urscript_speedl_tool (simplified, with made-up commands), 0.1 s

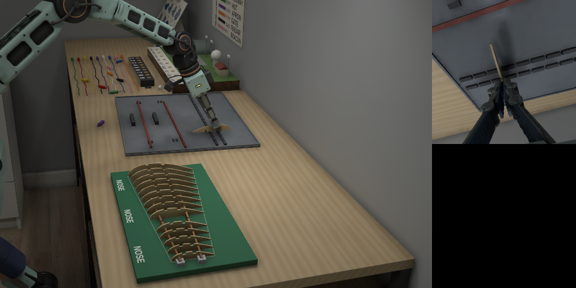R 18 635 1552, 42 90 10, -22 0 97, 2. Base. Camera 1537, 1 42 91, 100 -3 0

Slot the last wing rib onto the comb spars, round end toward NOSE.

speedl(in_tool([-0.025, -0.108, -0.148, -0.02, 0.12, 0.41]), a=5)
rq_move(255)
set_base([0.000, 0.000, 0.00])
